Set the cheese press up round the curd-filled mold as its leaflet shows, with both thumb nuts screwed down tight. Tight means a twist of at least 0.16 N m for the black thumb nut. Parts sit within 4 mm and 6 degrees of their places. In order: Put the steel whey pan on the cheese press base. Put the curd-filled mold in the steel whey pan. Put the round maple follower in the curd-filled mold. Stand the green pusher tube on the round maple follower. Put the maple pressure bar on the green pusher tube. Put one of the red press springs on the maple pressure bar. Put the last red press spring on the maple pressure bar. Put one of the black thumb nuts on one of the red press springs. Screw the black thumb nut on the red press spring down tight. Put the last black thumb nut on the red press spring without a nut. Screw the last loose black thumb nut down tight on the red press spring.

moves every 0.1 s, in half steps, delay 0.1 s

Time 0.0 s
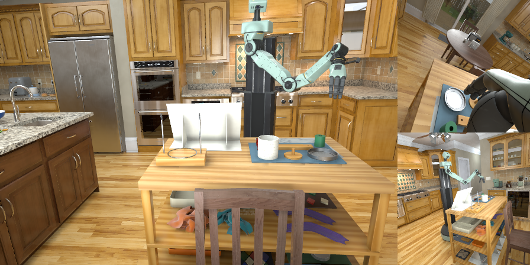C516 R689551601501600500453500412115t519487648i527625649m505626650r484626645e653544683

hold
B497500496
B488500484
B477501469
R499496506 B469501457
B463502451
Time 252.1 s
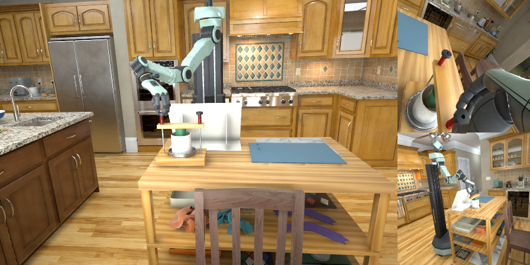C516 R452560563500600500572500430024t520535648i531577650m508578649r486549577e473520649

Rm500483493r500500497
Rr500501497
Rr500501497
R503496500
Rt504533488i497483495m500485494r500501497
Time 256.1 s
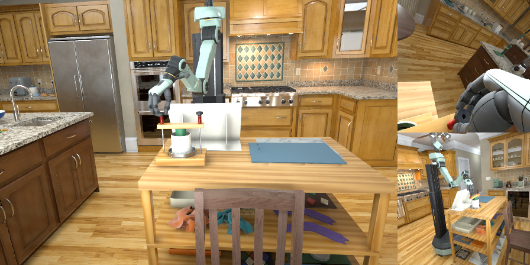C516 R452560560501600499422500438023t519535648i531576649m507578649r486552567e499540658

Rt500499500i500501500m500501500
hold
Rt501500500i500501500
R501498502500502500500t501500500i500501500m500501500
Rt501498500i500503500m500503500
Rt501493500i500508500m500508500r500498504
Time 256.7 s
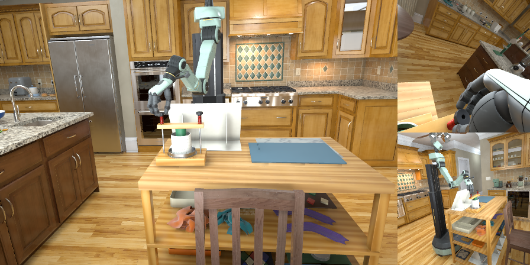C516 R452560560501600499421500439029t518532648i531579650m507581650r486552567e499540657

Rt501492500i499509500m501508500r500497507
Rm501504500r500497508
R500498500i500502500r500499507
R498484501r500500505
R497464502t500499500i500501500m500501500
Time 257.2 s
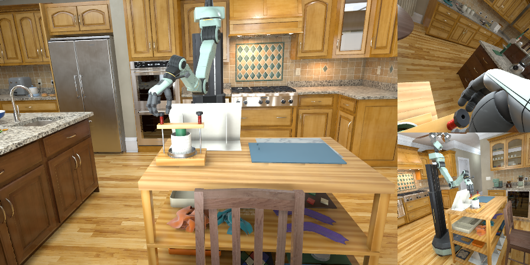C516 R452559560501600499421500439044t519524648i531588650m508588650r486548577e499540657

R482456504503500500500t500496500i500505500m500504500r500500502
R467460506t500492500i500508500m500508500
R447470511
R434478514t500496500
R433486515
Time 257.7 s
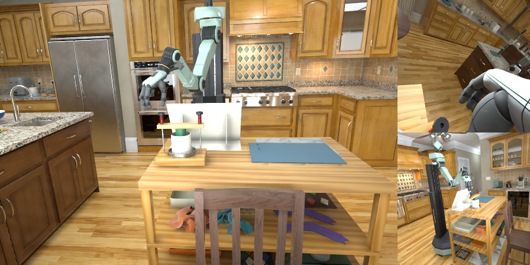C516 R443549562501600500421501439059t519517648i531595650m508595650r486548580e494536654

R441490516
R457494514
R471496508
R485498504
hold
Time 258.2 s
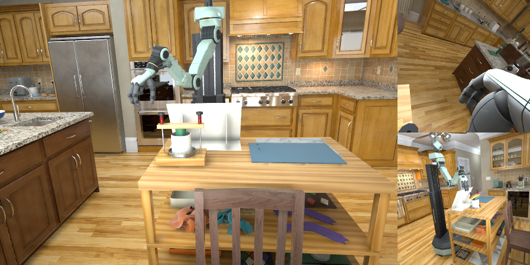C516 R431547565501600500421501439060t519517648i531595650m508596650r486548580e487533654

hold
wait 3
R499502498
hold
R498500501
hold
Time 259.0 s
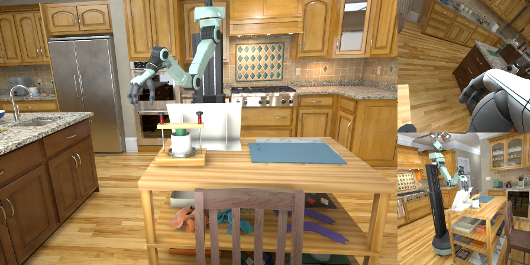C516 R430548565501600500421501439060t519517648i531595650m508596650r486548580e486533654

hold
hold
hold
hold
hold
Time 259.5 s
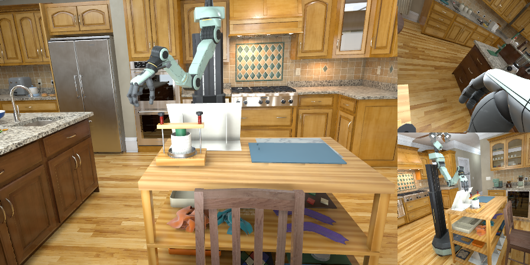C516 R430547565501600500421501439060t519517648i531595650m508596650r486548580e486533654

hold
hold
hold
hold
hold
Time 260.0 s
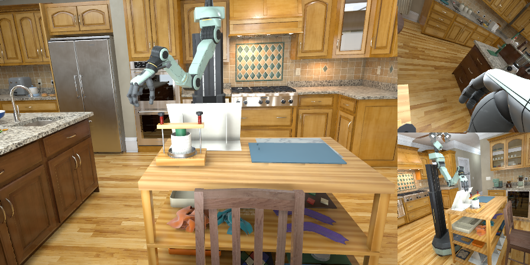C516 R430548565501600500421501439060t519517648i531595650m508596650r486548580e486533654

done
